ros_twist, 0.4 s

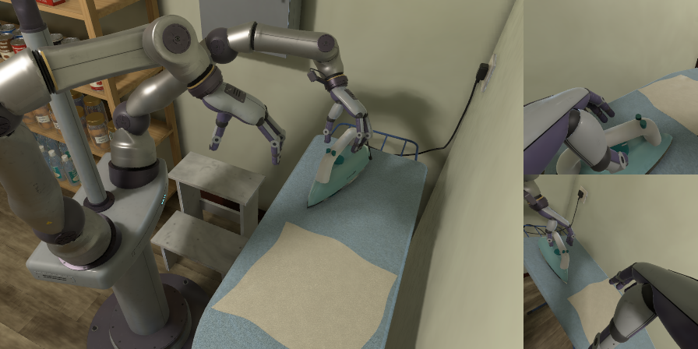R 446 -128 1188, 0 0 -100, 100 5 0, 106, tips 16 -12 136, 28 115 137, 6 116 138, -18 116 134. L 664 153 1017, -11 -40 -91, -89 46 -9, 67, tips 17 -10 137, 26 -94 138, 5 -93 138, -16 -93 134. Camera 564 -734 1670, -10 74 -67, 99 15 2

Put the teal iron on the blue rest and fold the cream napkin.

right_twist: {linear: {x: 0.000, y: 0.000, z: 0.000}, angular: {x: 0.00, y: 0.00, z: 0.00}}
right_gripper: {position: 0.106}
right_thumb: {thumb_x: 0.000, thumb_y: 0.000, thumb_z: 0.000}
right_index: {index_x: 0.000, index_y: 0.000, index_z: 0.000}
right_middle: {middle_x: 0.000, middle_y: 0.000, middle_z: 0.000}
right_ring: {ring_x: 0.000, ring_y: 0.000, ring_z: 0.000}
left_twist: {linear: {x: 0.000, y: -0.007, z: -0.020}, angular: {x: 0.00, y: 0.00, z: 0.00}}
left_gripper: {position: 0.055}
left_thumb: {thumb_x: 0.000, thumb_y: -0.011, thumb_z: 0.000}
left_index: {index_x: -0.001, index_y: 0.013, index_z: 0.000}
left_middle: {middle_x: 0.000, middle_y: 0.014, middle_z: 0.000}
left_ring: {ring_x: 0.001, ring_y: 0.014, ring_z: 0.000}
